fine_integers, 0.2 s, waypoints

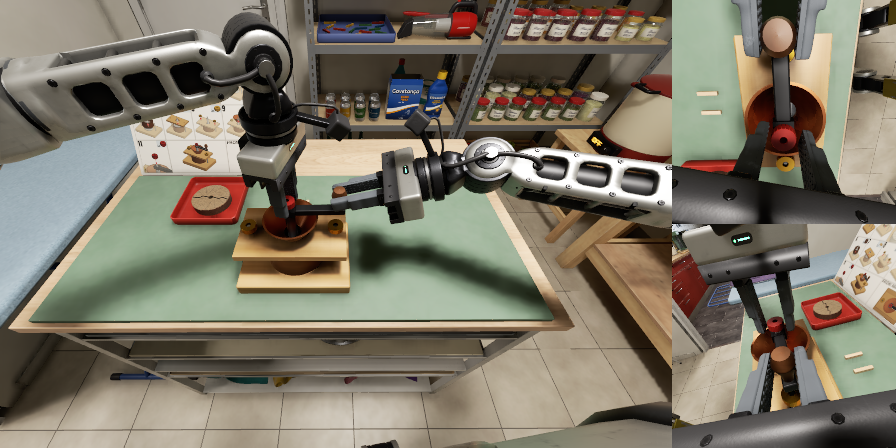R 421 -60 188, 20 92 -34, 98 -21 2, 23. L 431 27 179, 0 0 -100, -92 38 0, 32. Base. Head -8 49. Camera 117 -11 477, 65 -9 -76, -14 -99 0
42086,-6005,18796,-16369,-13380,-11679,2287,43117,2683,17878,-17481,26095,-2,3230,0,0,0,-1388,8572

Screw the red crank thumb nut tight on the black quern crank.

42085,-6000,18796,-16364,-13373,-11682,1323,43121,2687,17858,-23646,20675,3,3230,1,1,0,-1378,8572
